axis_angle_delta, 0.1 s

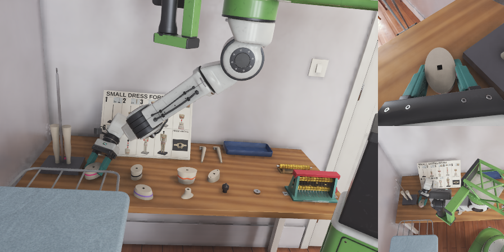R 834 99 29, -13 75 -65, 99 17 0, 53. Base. Camera -2 776 683, 48 -79 -38, -82 -56 10

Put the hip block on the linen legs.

position: 0.2 -0.3 2.4; rotation: 0.00 0.01 -1.00 1.0; gripper: 4.4
base: 0.0 0.0 0.0
